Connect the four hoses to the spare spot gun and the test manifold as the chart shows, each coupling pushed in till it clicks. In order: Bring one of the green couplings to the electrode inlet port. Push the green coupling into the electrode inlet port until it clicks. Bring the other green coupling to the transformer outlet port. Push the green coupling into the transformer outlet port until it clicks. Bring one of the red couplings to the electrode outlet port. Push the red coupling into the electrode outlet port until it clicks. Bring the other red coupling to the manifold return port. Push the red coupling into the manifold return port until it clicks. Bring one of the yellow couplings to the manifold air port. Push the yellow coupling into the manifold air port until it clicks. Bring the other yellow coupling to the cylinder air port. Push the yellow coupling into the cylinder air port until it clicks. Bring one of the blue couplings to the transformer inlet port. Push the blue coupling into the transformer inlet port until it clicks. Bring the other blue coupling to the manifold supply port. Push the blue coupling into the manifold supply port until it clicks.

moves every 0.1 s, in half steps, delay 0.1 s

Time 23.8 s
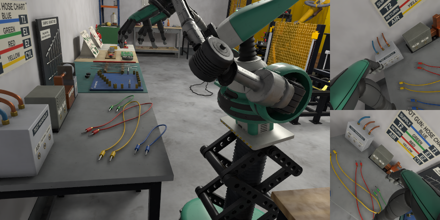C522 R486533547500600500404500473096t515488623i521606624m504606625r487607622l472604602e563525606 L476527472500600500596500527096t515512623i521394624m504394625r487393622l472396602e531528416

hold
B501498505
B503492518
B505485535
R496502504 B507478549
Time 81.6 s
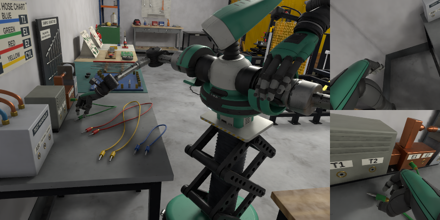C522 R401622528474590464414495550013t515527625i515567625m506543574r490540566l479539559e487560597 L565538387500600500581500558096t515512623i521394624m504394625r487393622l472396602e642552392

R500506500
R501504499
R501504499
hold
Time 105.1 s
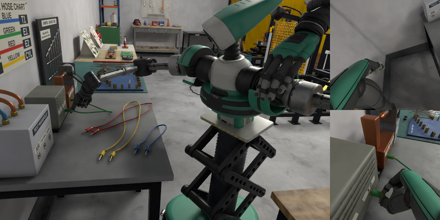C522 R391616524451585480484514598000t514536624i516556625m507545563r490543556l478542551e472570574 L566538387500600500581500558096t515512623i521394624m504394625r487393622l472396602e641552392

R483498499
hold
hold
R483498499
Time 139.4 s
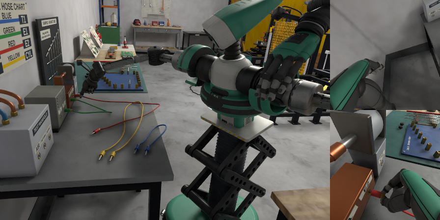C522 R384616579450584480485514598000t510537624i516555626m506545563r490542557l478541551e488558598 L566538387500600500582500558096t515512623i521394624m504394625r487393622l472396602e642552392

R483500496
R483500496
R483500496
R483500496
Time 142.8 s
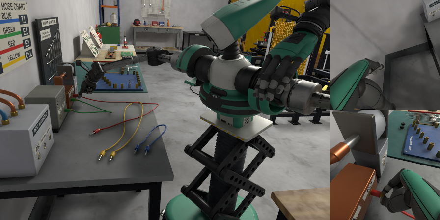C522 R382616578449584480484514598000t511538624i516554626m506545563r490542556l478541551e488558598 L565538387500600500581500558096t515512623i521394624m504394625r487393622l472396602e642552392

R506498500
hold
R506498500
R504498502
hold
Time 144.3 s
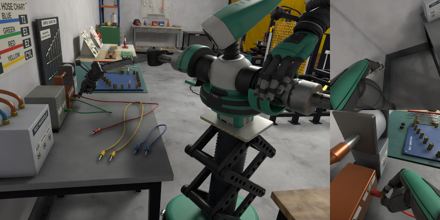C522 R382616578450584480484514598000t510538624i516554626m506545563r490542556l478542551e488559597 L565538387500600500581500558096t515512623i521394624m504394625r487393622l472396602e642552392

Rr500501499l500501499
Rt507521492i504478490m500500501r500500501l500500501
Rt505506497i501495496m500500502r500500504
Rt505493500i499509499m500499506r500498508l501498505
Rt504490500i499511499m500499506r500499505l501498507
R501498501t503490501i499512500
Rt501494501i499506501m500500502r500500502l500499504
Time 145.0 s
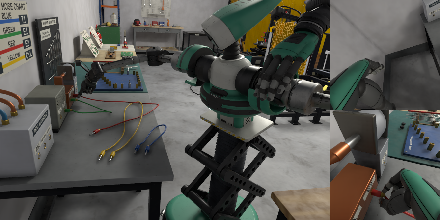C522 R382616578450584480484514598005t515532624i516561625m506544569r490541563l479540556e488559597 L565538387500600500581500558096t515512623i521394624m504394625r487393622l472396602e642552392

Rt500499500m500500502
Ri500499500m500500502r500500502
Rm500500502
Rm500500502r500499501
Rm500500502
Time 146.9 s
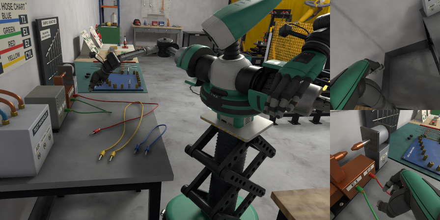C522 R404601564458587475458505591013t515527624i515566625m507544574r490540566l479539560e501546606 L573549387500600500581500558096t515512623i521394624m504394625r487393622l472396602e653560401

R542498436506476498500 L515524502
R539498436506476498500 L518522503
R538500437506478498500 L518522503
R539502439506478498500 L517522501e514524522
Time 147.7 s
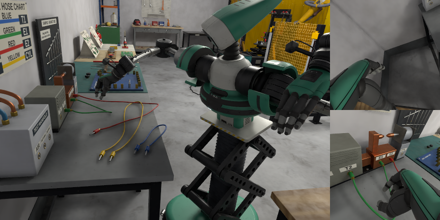C522 R422601536470591472430499571013t515527624i515566625m507544574r490540566l479539560e499548605 L580559388500600500581500558096t515512623i521394624m504394625r487393622l472396602e661569412

R532502434506478498500 L517524501
R531504432506478498500 L516522500
R530508431506480498500 L516522500
R527510428506480498500 L516522500
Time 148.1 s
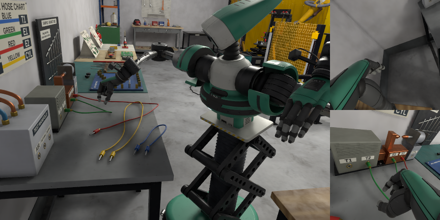C522 R430602522476593472419496558013t515527624i515566625m507544574r490540566l479539560e492553601 L584564388500600500582500558096t515512623i521394624m504394625r487393622l472396602e664573418

R524510431506480498500 L516522500e506522524
R521510439504482499500e465532464 L514518501
R516510451504486499500 L511514501
R511508464504488499500 L508510501
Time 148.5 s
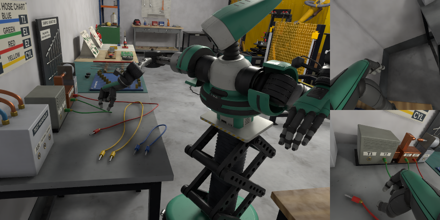C522 R435604508481595474411495546013t515527624i515566625m507544574r490540566l479539560e483562593 L587569388500600500581500558096t515512623i521394624m504394625r487393622l472396602e665577424

R506506479
R502502493
hold
hold
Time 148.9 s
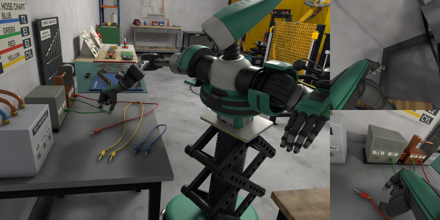C522 R437605502483595475409495541013t515527624i515566625m507544574r490540566l479539560e480565589 L588570388500600500581500558096t515512623i521394624m504394625r487393622l472396602e666578426

B502501499
B509506495
B519513490
B527519486
L496506490 B531522483
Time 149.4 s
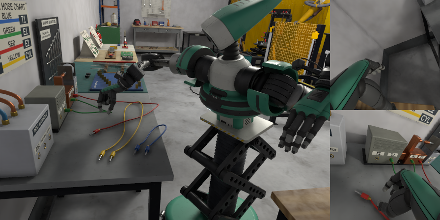C522 R436605501483595474410495543013t515527624i515566625m507544574r490540566l479539560e480565586 L585570385500600499582501557096t515512623i521394624m504394625r487393622l472396602e663578420

B531521483
B525517487
B515510492
hold
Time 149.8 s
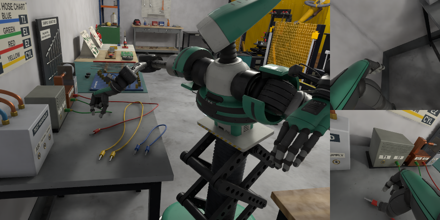C522 R429606492482595476412495547013t515527624i515566625m507544574r490540566l479539560e478565577 L573571369500600500585500553096t515512623i521394624m504394625r487393622l472396602e653578402

hold
hold
hold
hold
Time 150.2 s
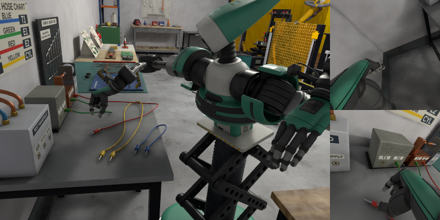C522 R429605493481595475412495547013t515527624i515566625m507544574r490540566l479539560e478565576 L572570369500600500585500552096t515512623i521394624m504394625r487393622l472396602e652578400

R499510499
R500520503
R500532503
R499538501
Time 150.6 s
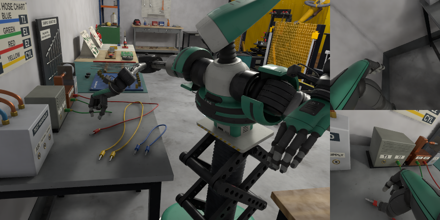C522 R429608492482595476412495547013t515527624i515566625m507544574r490540566l479539560e478565576 L572570368500600500585500552096t515512623i521394624m504394625r487393622l472396602e652578400

R499542499
R499538499
R499528499
R500518500
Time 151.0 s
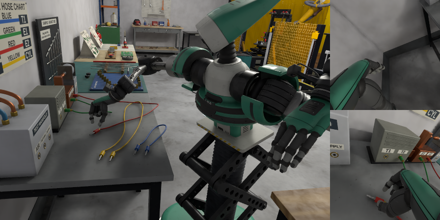C522 R429616492482595476412495547013t515527624i515566625m507544574r490540566l479539560e478567575 L572571368500600500585500552096t515512623i521394624m504394625r487393622l472396602e652578400

R500510500
hold
hold
hold
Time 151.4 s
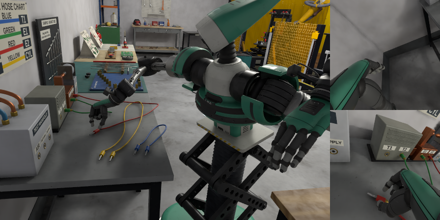C522 R428619492482595476412495547013t515527624i515566625m507544574r490540566l479539560e478568575 L572570368500600500585500552096t515512623i521394624m504394625r487393622l472396602e652578400

R499500501499498499500
R497506503497494497500
R498508504496494496500
R500508503
R499508501
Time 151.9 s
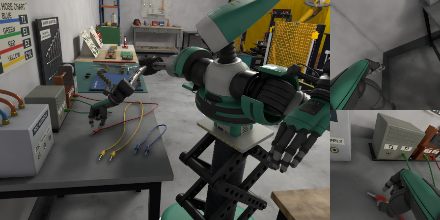C522 R428620492484595474410498544013t515527624i515566625m507544574r490540566l479539560e479567577 L572570368500600500585500552096t515512623i521394624m504394625r487393622l472396602e652578400

R500510500
R500510500
R501510501
R501508501
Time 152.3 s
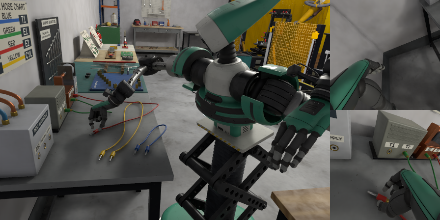C522 R428622492485595473410498544013t515527624i515566625m507544574r490540566l479539560e480567577 L572570368500600500585500552096t515512623i521394624m504394625r487393622l472396602e652578400

R500506500
R499504499
R501504499
R501504499
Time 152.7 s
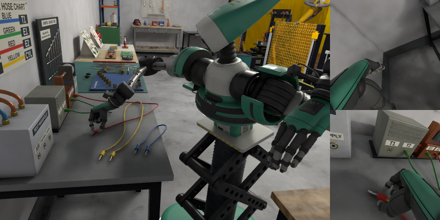C522 R428624492485595473410498544013t515527624i515566625m507544574r490540566l479539560e480568577 L572570368500600500585500552096t515512623i521394624m504394625r487393622l472396602e652578400

R500504500
R500504500
R500504500
R500504500
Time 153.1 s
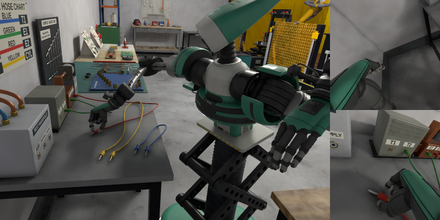C522 R428625492485595473410498544013t515527624i515566625m507544574r490540566l479539560e479568576 L572570368500600500585500552096t515512623i521394624m504394625r487393622l472396602e652578400

R500504500
R500506500
hold
R500500500
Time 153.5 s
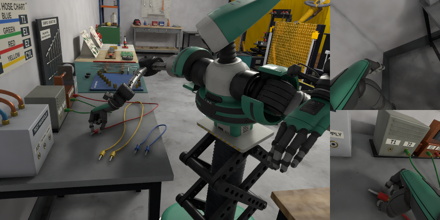C522 R428625492485595473410498544013t515527624i515566625m507544574r490540566l479539560e479568576 L572570368500600500585500552096t515512623i521394624m504394625r487393622l472396602e652578400

Rt499500501
hold
hold
hold
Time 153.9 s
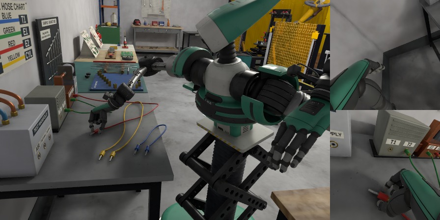C522 R428625492485595473410498544013t515527625i515566625m507544574r490540566l479539560e479568576 L572570368500600500585500552096t515512623i521394624m504394625r487393622l472396602e652578400

hold
R500504500
R500506500t500504500i500498500
Rt500506500i500496500
Ri500496500
Rt500507499i500496500
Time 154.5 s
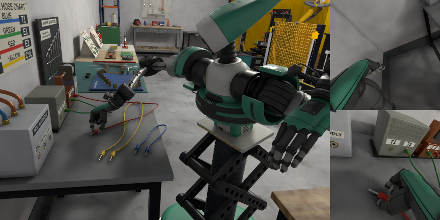C522 R428625492485595473410498544009t515530625i515564625m507544574r490540566l479539560e479568576 L573570368500600500585500552096t515512623i521394624m504394625r487393622l472396602e652578400

Rt499507499i500495500
Ri500495500
Rt499503499i500497499
Rt500509497i502492497m500500499r500500499l500501498
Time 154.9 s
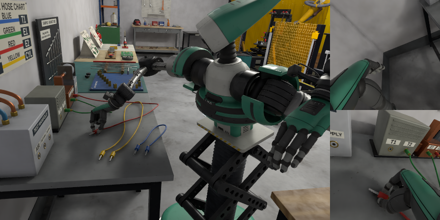C522 R428625492485595473410498544004t516533625i515561626m507544574r490540566l479539560e479568576 L572571368500600500585500552096t515512623i521394624m504394625r487393622l472396602e652578400

Rt500515495i502487495m500500497r500500497l501500497
Rt500517494i502486495l501500497
Ri502486495m500500497r500500497l501500497
Rm500500497r500500497
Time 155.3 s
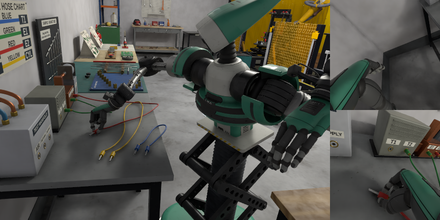C522 R428625492485595473410498544003t516534624i516559625m507544571r490540563l479539557e479568576 L572570368500600500585500552096t515512623i521394624m504394625r487393622l472396602e652578400

Rm500500497r500500497l500500498
Rm500500497r500500497l500500498
R499500501
R499494501m500500497r500501497l500501498
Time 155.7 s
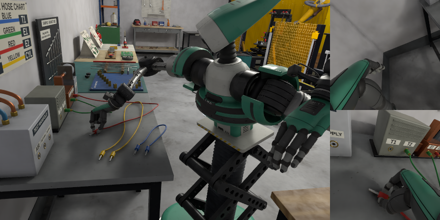C522 R428625492485595473410498544003t516534624i516560625m507544567r490540559l479539554e479568576 L572570368500600500585500552096t515512623i521394624m504394625r487393622l472396602e652578400

R497486500
R500480500t501511497i502490497m500500497l500501498
R501478501t501506498i501494498m500501498r500501499l500501499
R500480500r499502500
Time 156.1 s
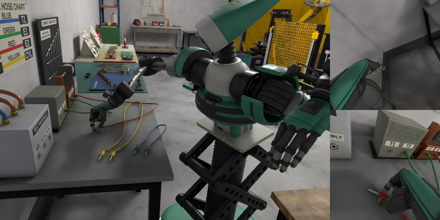C522 R428622492485595473410498544003t515534624i516560625m507544564r490541557l479541552e479568576 L572570368500600500585500552096t515512623i521394624m504394625r487393622l472396602e652578400

R500488500
Rm500500501
R500498500
hold
hold
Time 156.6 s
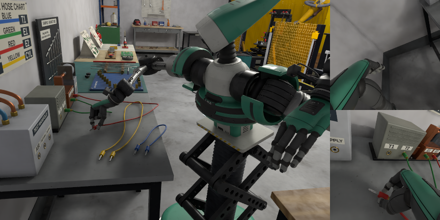C522 R428620492485595473410498544004t516534624i516560625m507545564r490542557l478541552e480567577 L572570368500600500585500552096t515512623i521394624m504394625r487393622l472396602e652578400

R501492492499506499500
R498482480496514496500
R495472467495520494500
R492468461495524494500
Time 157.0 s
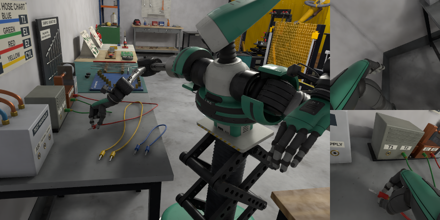C522 R428618489485595472414501551004t516534624i516560625m507545564r490542557l478541552e478569574 L572570368500600500585500552096t515512623i521394624m504394625r487393622l472396602e652578400

R493472458493528493500
R493478456492528494500
R493488453492528494500
R493496450493528493500
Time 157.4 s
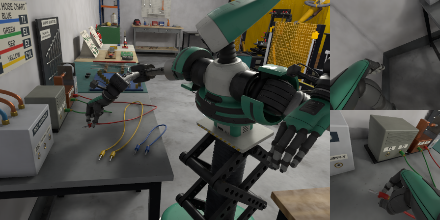C522 R426612480484594470426508567004t515534624i516560625m507545564r490542557l478541552e470575562 L572570368500600500585500552096t515512623i521394624m504394625r487393622l472396602e652578400

R495498443493526493500
R498498440493526493500e476516422
R498500438492528494500t503507498
R497500436492528494500e481500421
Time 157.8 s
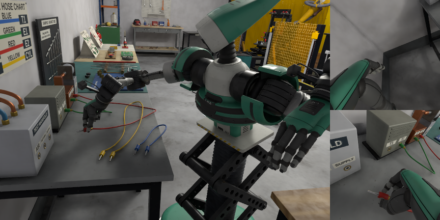C522 R425612469483594469439515578004t514534624i516560625m507545564r490542557l478541552e465580546 L572570368500600500585500552096t515512623i521394624m504394625r487393622l472396602e652578400

R494502436492528494500e482482425
R491500439493528493500e485476428
R489500443493526493500t503508498i501493498e490480431
R486500448492526494500t503510498i501491498m500500499
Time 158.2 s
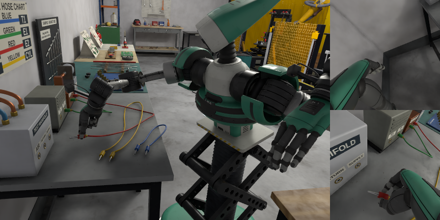C522 R424612454481593468461523589004t515534624i516560625m507545564r490542557l478541552e461578529 L572570368500600500585500552096t515512623i521394624m504394625r487393622l472396602e652578400

R477500456492528494500t503507498i500494498
R472502466492526494500t504507499i501493498
R466504477493520495500t503507498i501492497e502488460
R463506485495514497500t503506499i501494498
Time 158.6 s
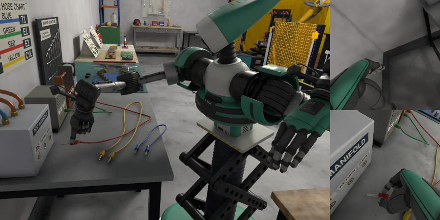C522 R419613445480592467480529593000t517537624i516558625m507545563r490542557l478541552e461577516 L572570368500600500585500552096t515512623i521394624m504394625r487393622l472396602e652578400

R464510492t498503499i500497500
R468512497t498503499i500498500r500500499
R510496502500500500500t497499502i499502502m499499511r500498509l501498508
Rt499499502i500500502
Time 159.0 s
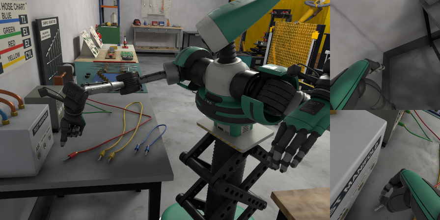C522 R412614443479592466485531594000t516541623i516554624m507545564r490542557l478541552e461575510 L572571368500600500585500552096t515512623i521394624m504394625r487393622l472396602e652578400

Rt499501501i500499501l500499506
Rt500504500i501495500
Rt500505498i501495498
R500498500500498500500t500505498i501495498m500500499r500500499l500500499
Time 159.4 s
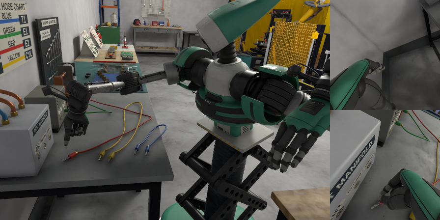C522 R415613444479592466485531594000t515541625i517554626m506544574r490540566l479539560e461575512 L572570368500600500585500552096t515512623i521394624m504394625r487393622l472396602e652578400

R503498500503492503500t500501499i500499499
R504498499505486503500t500498500i500502500m500499500r501500500l501500500
R509500498508480503500t500491500i499508500m500500501r500500501l500500501
R510500496510476505500t500495500i499504500r500500501l500500501
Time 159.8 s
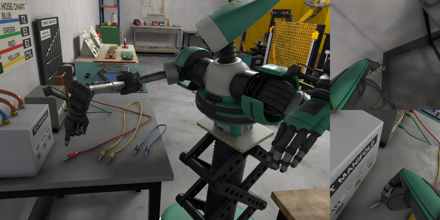C522 R415613443480592467477528593000t515540624i517555625m506543574r490540566l479539559e461575512 L572570368500600500585500552096t515512623i521394624m504394625r487393622l472396602e652578400

R509500498511476506500t500492500i499507500
R509498498511476506500t500496500i499503500
R509498498510474505500t500496500i499505500
R507500496510474505500t500497500
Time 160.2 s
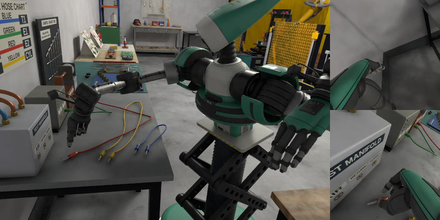C522 R417613443481594471462520590005t515532624i516561625m506544575r490540566l479539560e461575514 L572570368500600500585500552096t515512623i521394624m504394625r487393622l472396602e652578400

R504500496508474506500t500497500i500503500e496490511
R506500498509474508500t500497500i500503500
R504500499511476506500
R503500500510476505500t500498500i499503500
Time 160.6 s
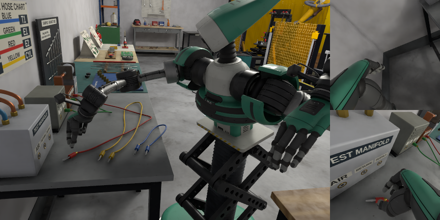C522 R419614442483595475442511580011t515529624i515564625m506544575r490540566l479539560e460573516 L572570368500600500585500552096t515512623i521394624m504394625r487393622l472396602e652578400

R503502500510474505500
R501506499510474505500i500501500
R501514499508478506500
R501522499507482505500
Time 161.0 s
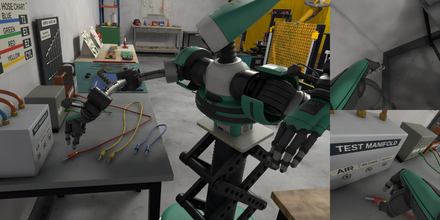C522 R419614442483596479427503569013t515527624i515566625m506544575r490540566l479539560e460573519 L572570368500600500585500552096t515512623i521394624m504394625r487393622l472396602e652578400

R500522500505486503500
R499514501504488502500
R499506501
hold
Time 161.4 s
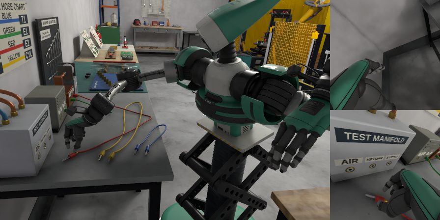C522 R419619442483597481421499561013t515527624i515566625m506544575r490540566l479539560e460574520 L572570368500600500585500552096t515512623i521394624m504394625r487393622l472396602e652578400

hold
hold
R501502499499490501500
R501506499497476503500
R500508500497478503500e498496528
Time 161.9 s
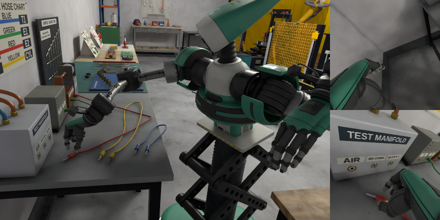C522 R419619442484596479417498556013t515527624i515566625m506544575r490540566l479539560e460574521 L572571368500600500585500552096t515512623i521394624m504394625r487393622l472396602e652578400

R500510500499488501500
R500510497
R500512497
R500510500
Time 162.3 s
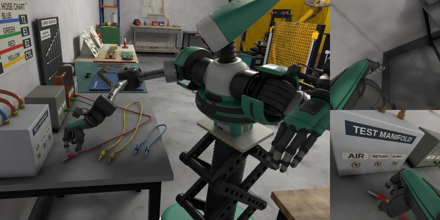C522 R419621442485596477413498549013t515527624i515566625m506544575r490540566l479539560e460574525 L572570368500600500585500552096t515512623i521394624m504394625r487393622l472396602e652578400

R501508501
R500506500
R501506499
R501506499
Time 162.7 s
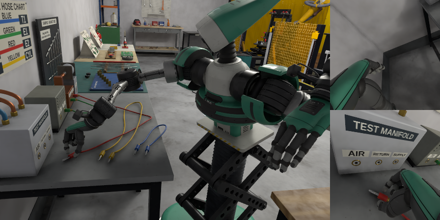C522 R419623442485596477413498550013t515527624i515566625m506544575r490540566l479539560e460575525 L572570368500600500585500552096t515512623i521394624m504394625r487393622l472396602e652578400

R500504500
R499504501
R499504501
R500504500
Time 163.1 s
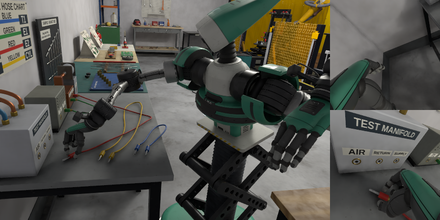C522 R419624442485596477413498550013t515527624i515566625m506544575r490540566l479539560e460575525 L572570368500600500585500552096t515512623i521394624m504394625r487393622l472396602e652578400

R501504501
R501504501
R500504503
R500506500
